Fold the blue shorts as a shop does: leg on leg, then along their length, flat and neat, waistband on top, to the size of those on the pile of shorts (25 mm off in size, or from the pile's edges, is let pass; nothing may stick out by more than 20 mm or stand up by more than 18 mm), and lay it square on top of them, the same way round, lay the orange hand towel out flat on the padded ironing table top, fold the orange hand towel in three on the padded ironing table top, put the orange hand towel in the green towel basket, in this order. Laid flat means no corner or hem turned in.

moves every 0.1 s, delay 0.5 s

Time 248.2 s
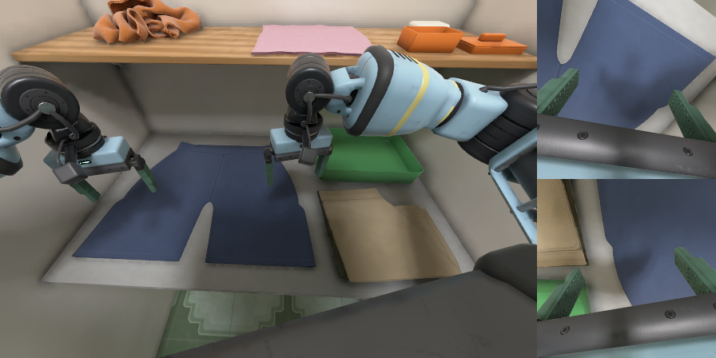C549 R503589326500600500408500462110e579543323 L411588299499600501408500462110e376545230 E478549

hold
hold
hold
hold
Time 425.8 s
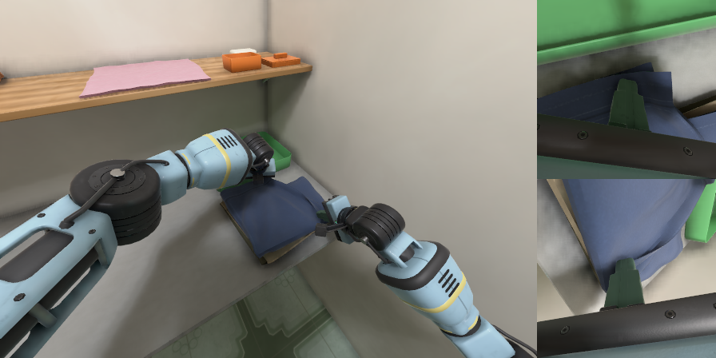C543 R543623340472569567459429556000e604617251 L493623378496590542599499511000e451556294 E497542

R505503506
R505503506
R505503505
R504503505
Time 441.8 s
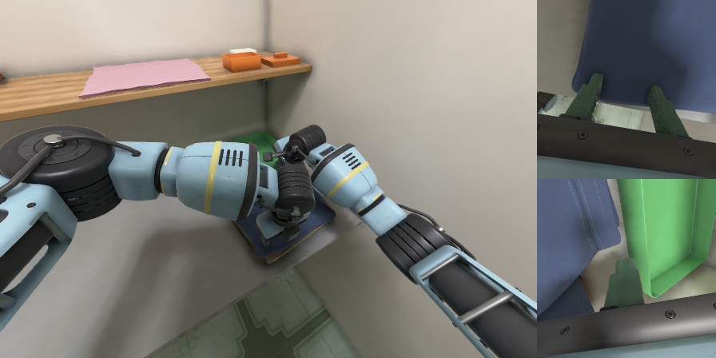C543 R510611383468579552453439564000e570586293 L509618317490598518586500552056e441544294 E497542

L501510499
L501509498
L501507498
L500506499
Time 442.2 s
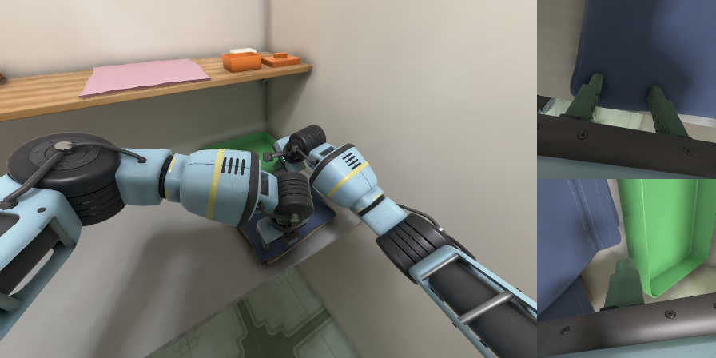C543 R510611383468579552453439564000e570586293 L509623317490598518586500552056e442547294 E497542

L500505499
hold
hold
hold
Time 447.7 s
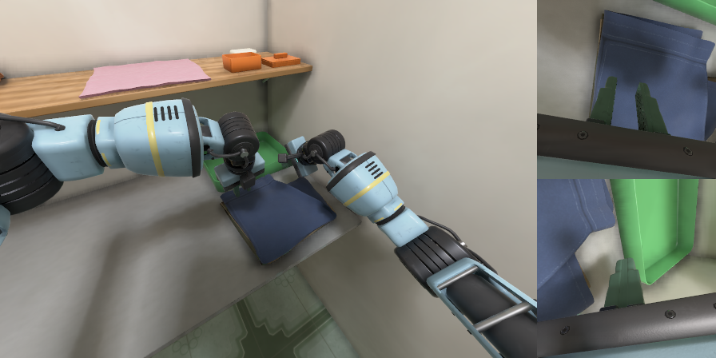C543 R518607383459570559459429556000e581592289 L483603348493596529582490556025e423539292 E497542

R504497500502500502500 L498511524502499499500
R504499500502500502500 L499510522502500498500
R504498500 L500509520502500498500
R504499499501499501500 L500509519502500499496
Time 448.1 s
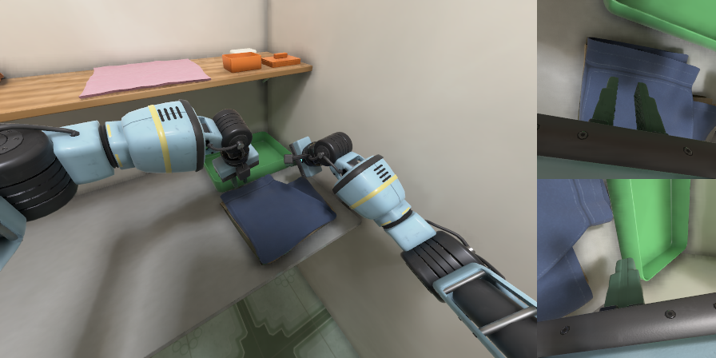C543 R520607382457566561461425554000e584593287 L480606359496595531582486555022e426544293 E497542

R504498500501499501500 L501509517502500499500
R503499500501500501500 L500508515
R501498500501500501500 L500505509
hold
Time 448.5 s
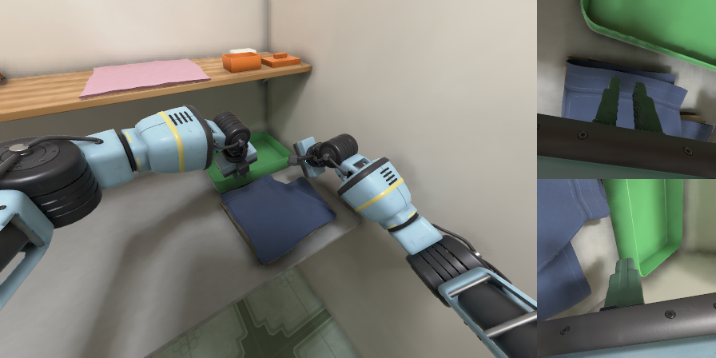C543 R522606383455563563463423551000e586594286 L479611370498594533581483556018e432549294 E497542

hold
hold
hold
L501502501
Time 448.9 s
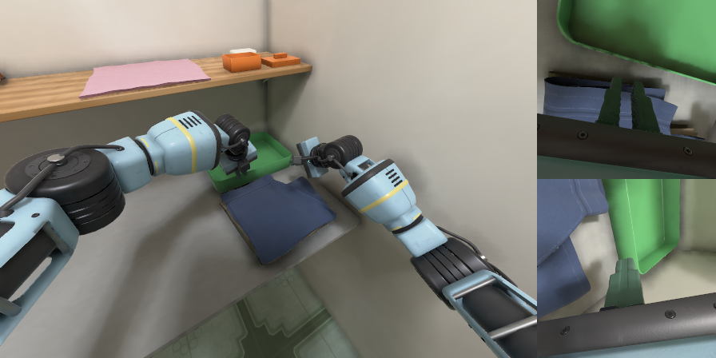C543 R524605382453562563463421550000e588595285 L479614377499594534581481555014e438552294 E497542

L502503503
L503504503
L503504503
L502505503
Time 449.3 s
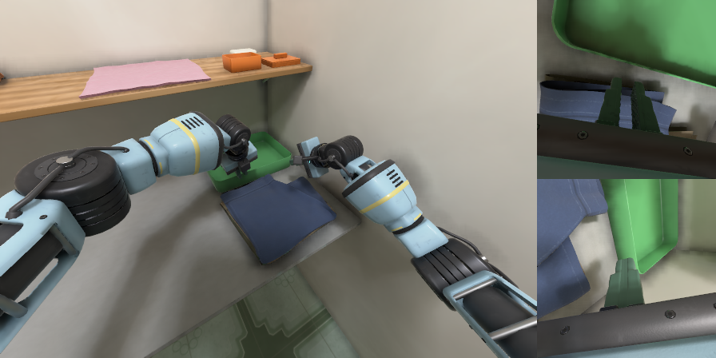C543 R524605382453562563464421550000e588595285 L479614377499594534581481555014e438552294 E497542

L503505502
L503504502
L502504503
L502505503
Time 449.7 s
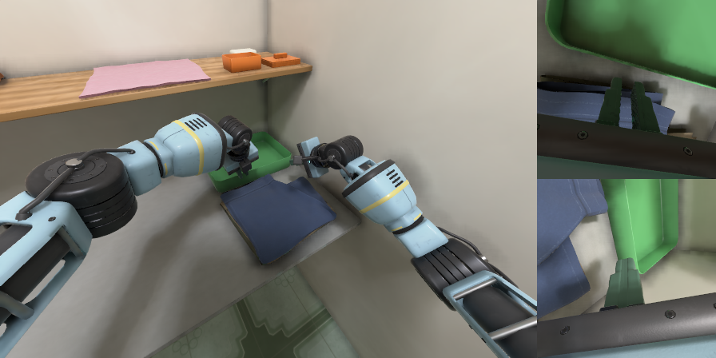C543 R524605382453562563464421550000e588595285 L480616378498594534581481555014e441554294 E497542

L502505502
L502504502
L502504502
L503505502
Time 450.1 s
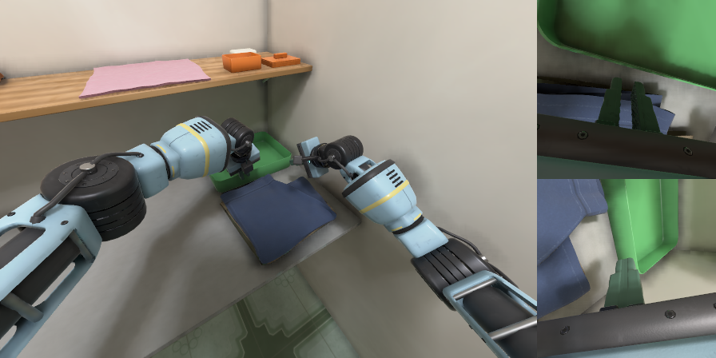C543 R524605382453562563464421550000e588595285 L481618379498594534581481555014e444555294 E497542

L502505502
L501505502
L502505501
L502506501500500499500
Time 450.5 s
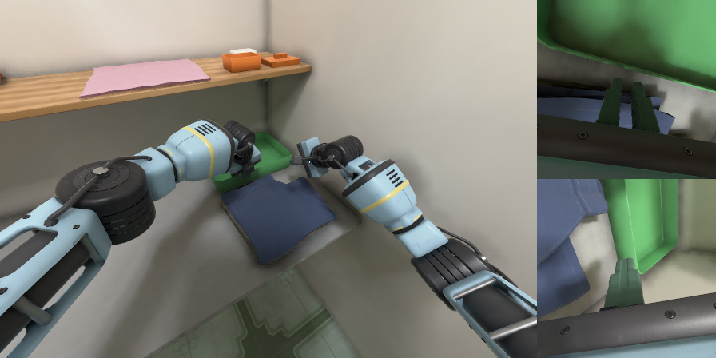C543 R524605382453562563464421550000e588595285 L482620380499594534581481555014e448557294 E497542

L501506501
L501505501
L501505501
L501505501
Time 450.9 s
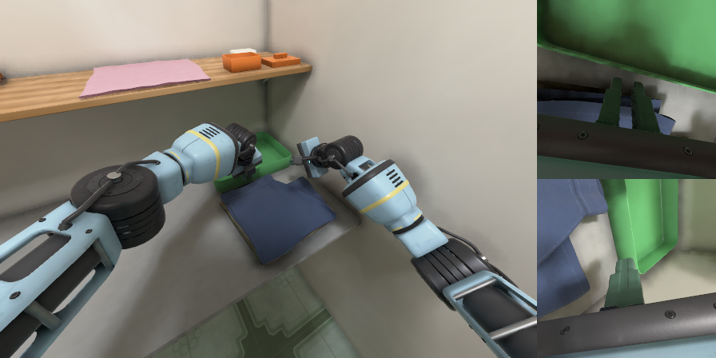C543 R524605382453562563464421550000e588595285 L483622381499594534581481555014e451559293 E497542

L501506500
L501506500
L501505500
L501503499
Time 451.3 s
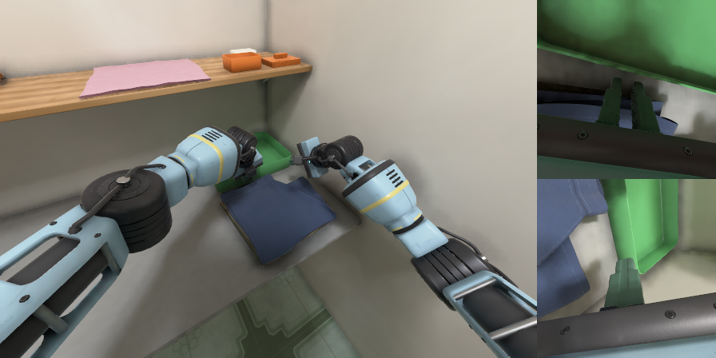C543 R524605382453562563464421550000e588595285 L484625381499594534581480555014e454560293 E497542

L502501498
L502500497
L502499497
L502500497
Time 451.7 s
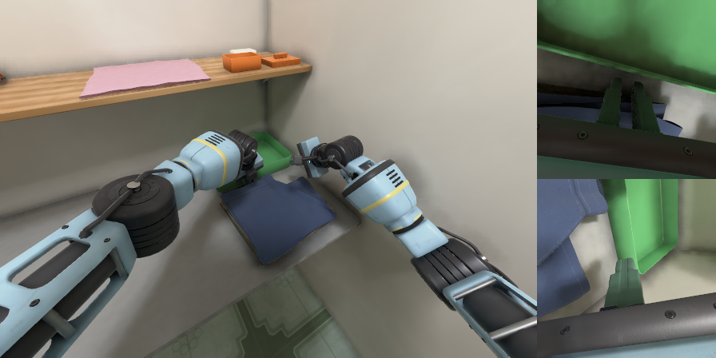C543 R524605382453562563464421550000e588595285 L484627381499594534581480555014e456562292 E497542

L502500497
L502500497
L502500497
L503500497
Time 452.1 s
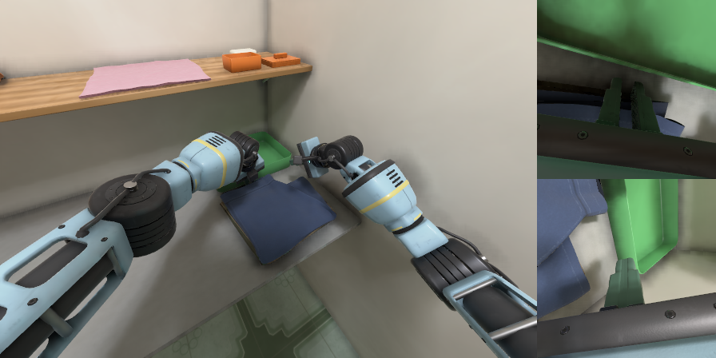C543 R524605382453562563464421550000e588595285 L485627380499594534581480555014e454562293 E497542

L503500497
hold
hold
L499499501
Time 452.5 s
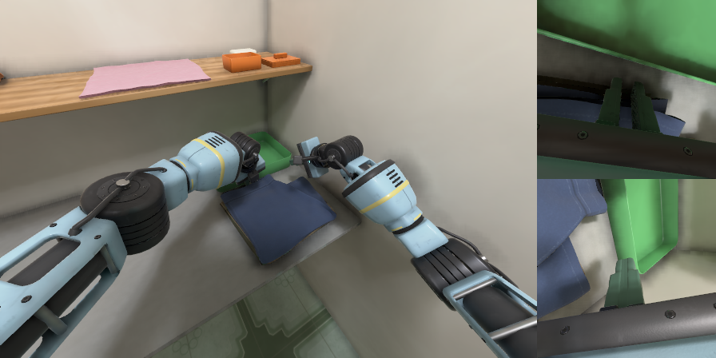C543 R524605382453562563464421550000e588595285 L486627379499594534581480555014e451561293 E497542

L498498502
L497496502
L497494502
L496490500
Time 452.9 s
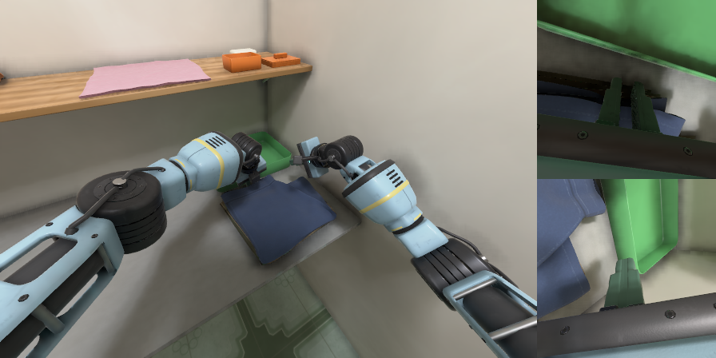C543 R524605382453562563464421550000e588595285 L487627378499594534581480555014e451561293 E497542

L495487497
L493484495
L493482493500500501507
L493481490
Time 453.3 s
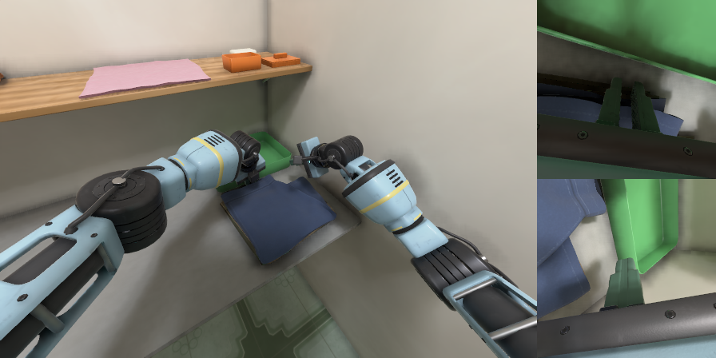C543 R524605382453562563464421550000e588595285 L485626379499594534581480555014e450560293 E497542

L493483488498500501505
L492484486
L494485485498500501505
L494487485498500502500
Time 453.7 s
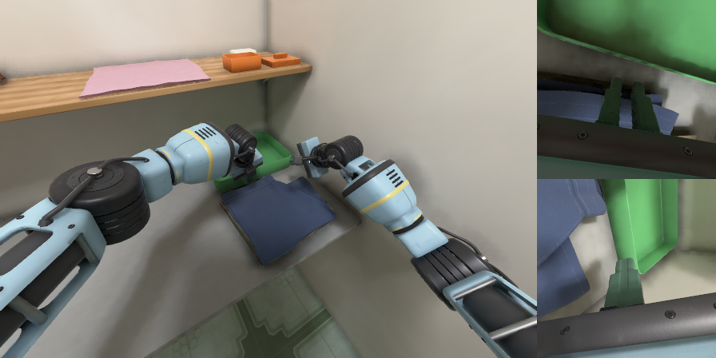C543 R524605382453562563464421550000e588595285 L483619377499594535581481555021e442555294 E497542

L496490487498500501500e489488499
L497495492
L500498498499500500500
L500500500
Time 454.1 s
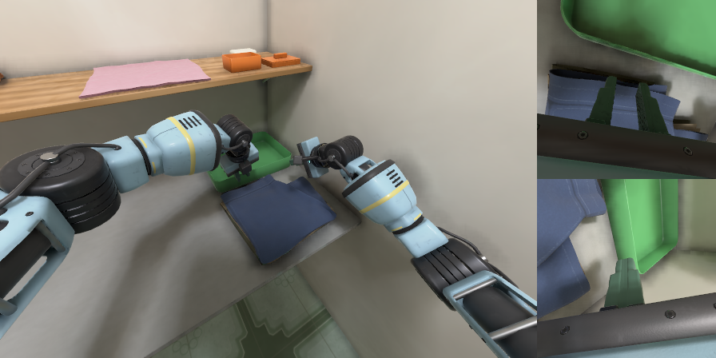C543 R524605382453562563464421550000e588595285 L480611371497594533581483556031e433549294 E497542

hold
hold
R499501499 L497499496500502501500
R498501499499500499500 L494497492500504503500
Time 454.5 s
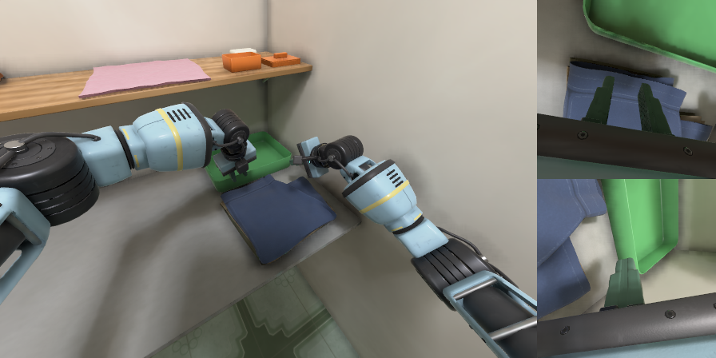C543 R524604382453562563464421550000e588595285 L479608368496595531581485556031e430546293 E497542

R496501499 L492496491501506504500
R496500499499501499500 L492495490501507504500
R496502498499501499500 L490494488500507504500
R494501498499500498500 L490494487500508504500
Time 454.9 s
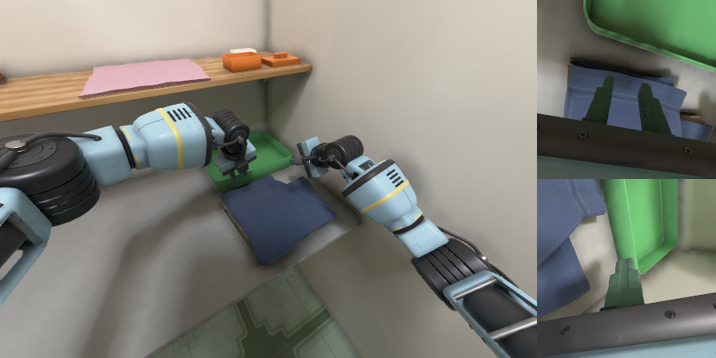C543 R524605382453562563464421550000e588595285 L478608367496595531582485555031e429545293 E497542

R494502498498500498500 L489494486500508505500
R494502499 L487493485500508505500
R493504498499501498500 L487493484500508505500
R492504498499501498500 L486492483501508505500
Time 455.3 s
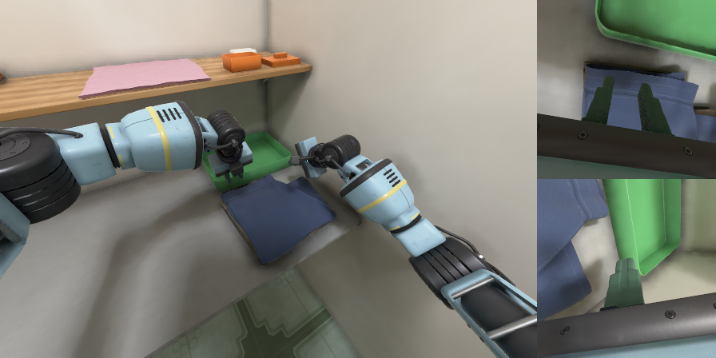C543 R522605382455563563463423551000e587594286 L475606362493594533588490547031e423542292 E497542

R491503498498501498500 L485492483501508504500
R491503498 L485491483501507503503
R490504498498500498500 L485491482502505503500
R491505497498501498500 L485491482503503502500
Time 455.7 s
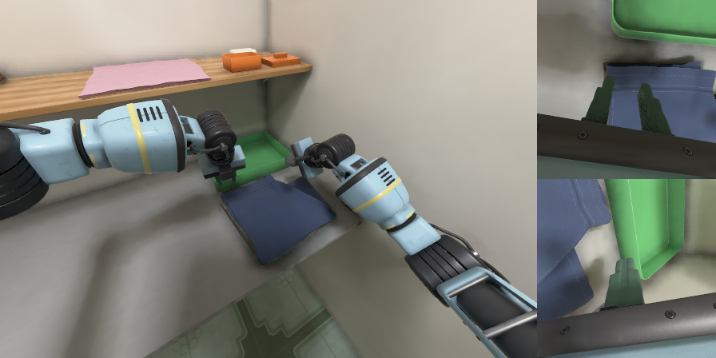C543 R519606381457566562461425553000e584594287 L469603355490594534594497535031e415539289 E497542

R491505498499501498500 L485490483503503501500
R490507498499500498500e489503500 L485491483502502501503e480490487
R489508498498500499500 L485490483503501501500
R490509497498500499500 L486490484503501500500
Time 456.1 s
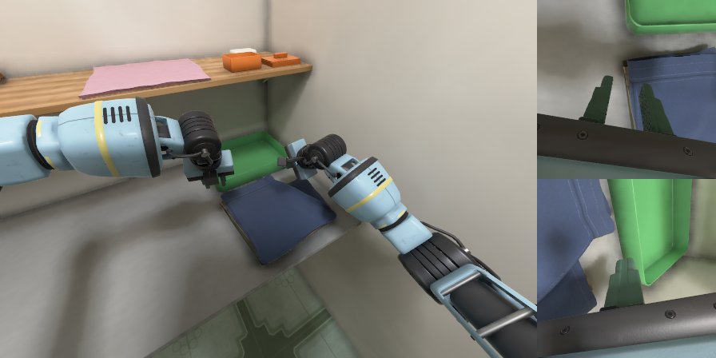C543 R515608380459569560459427555000e581593288 L463599348489592538597501525034e406535285 E497542

R490510498499501498500 L486491484503501500500
R489510498499501498500 L486491485503501500500
R490509498499500499500 L487492486
R491509498499500499500 L489493488502500500504
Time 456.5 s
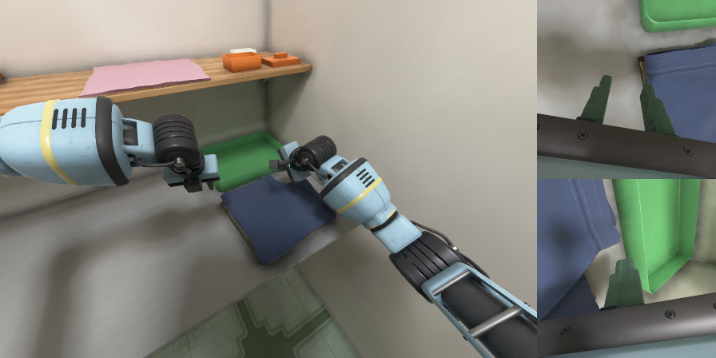C543 R511611379461571559458430557000e577594288 L456595340489590543598502522037e396531279 E497542

R492509498499500499500 L490493489502501500500
R493507499499500499500 L491493491502501500500
R496504499 L495496494
R499501500
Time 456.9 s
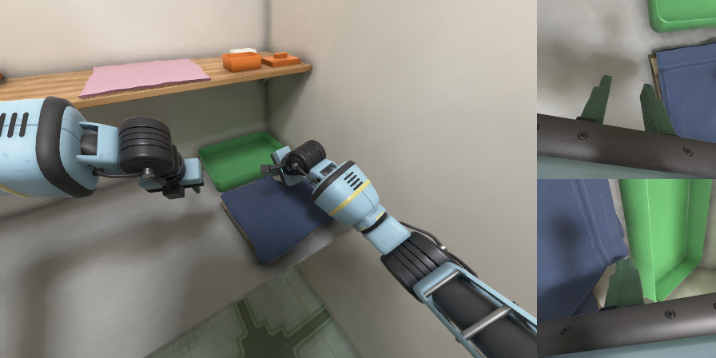C543 R506615378463573558457432559000e573594288 L450591333490588547598500521037e389530272 E497542

hold
hold
R500500500
R500504500
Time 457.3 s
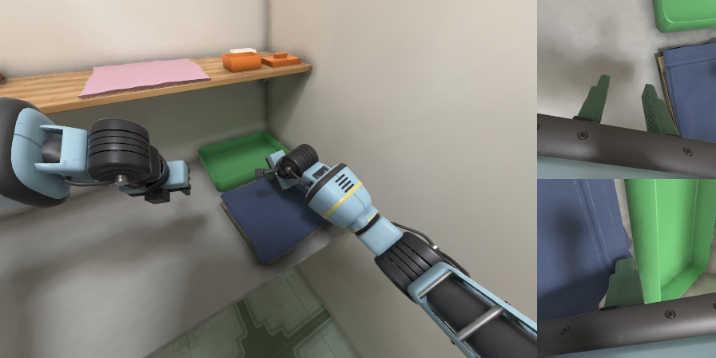C543 R504618377465574557456433560000e571594289 L447588329490586549598500520041e384530268 E497542

R500508500
R500510500
R499509500
R499508500
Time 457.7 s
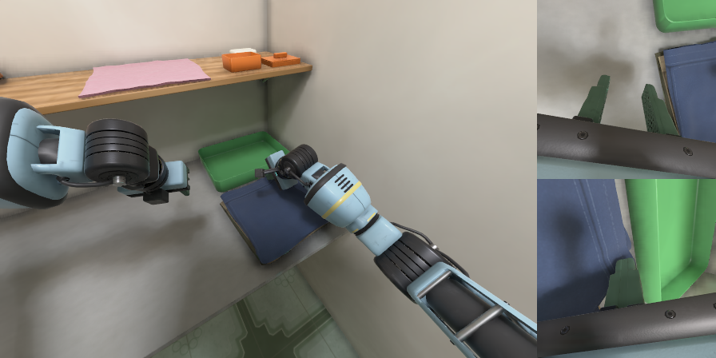C543 R504618378464574557456433560000e571594288 L447588329490586549598500520041e384530268 E497542

R500506500
R500504499
R500503499
R500502500
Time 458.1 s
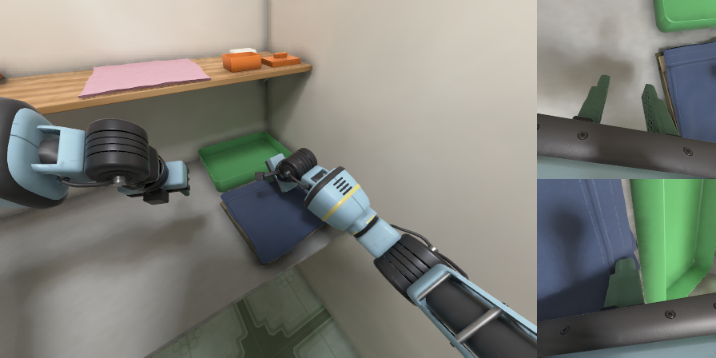C543 R504622378464574557456433560000e570596288 L447588329490587549598500520041e384530268 E497542

hold
R500502500
hold
R500502501
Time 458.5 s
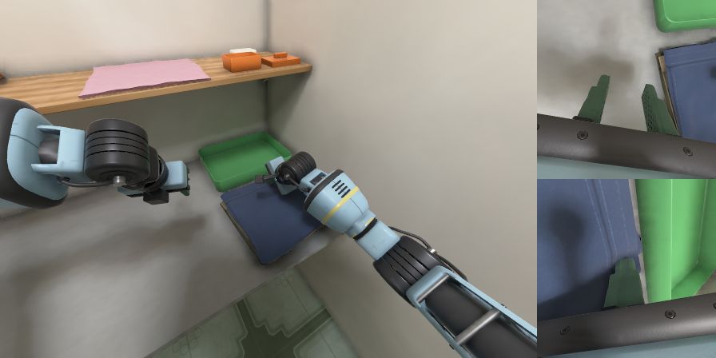C543 R503623377464574557456433560000e570596287 L447588329490587549598500520041e384530268 E497542

R499501502
R498501502
R498502503
R497501504
R497501504
R497501504
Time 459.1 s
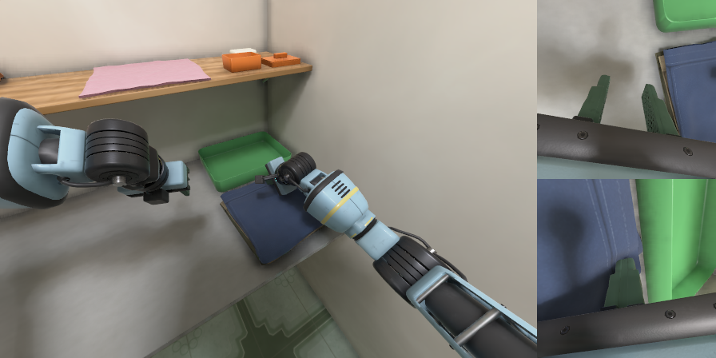C543 R503624378464574557456433560000e570596287 L447588329490586549598500520041e384530268 E497542

R497501503
R497501503
R498501503
R498501502
